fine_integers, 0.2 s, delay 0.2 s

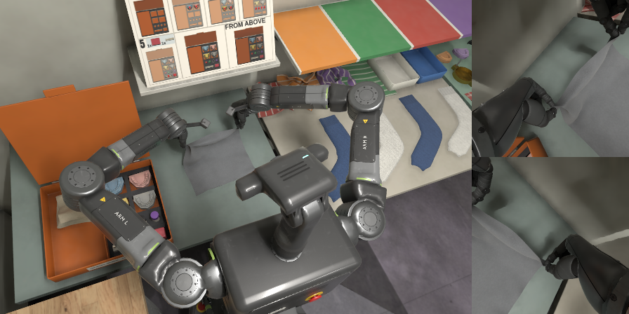R 546 -116 901, -20 0 -98, 96 17 -20, 0, tips 11 43 124, 18 51 125, 6 45 62, -10 43 56, -22 42 51. L 537 101 890, -20 0 -98, -95 25 20, 0, tips 15 -39 122, 17 -54 124, 7 -45 63, -10 -43 56, -22 -42 51. Base. Camera -114 215 1901, 46 -23 -86, -34 -94 7
54598,-11574,90086,-19175,-22797,1994,0,1122,4274,12408,1819,5051,12541,616,4532,6246,-1003,4326,5556,-2199,4211,5103,53657,10147,89022,18219,-23490,-1881,0,1507,-3927,12233,1696,-5358,12392,657,-4465,6320,-980,-4271,5562,-2179,-4215,5081,0,0,0

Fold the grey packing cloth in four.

52118,-11746,90652,-19754,-23279,1156,0,1671,5481,11961,1919,3814,12033,618,4495,6274,-996,4315,5554,-2139,4129,5157,50865,10320,89629,19006,-23989,-1014,0,1631,-4464,12056,1757,-4795,12150,654,-4469,6314,-971,-4207,5615,-2115,-4137,5152,13,3,-1
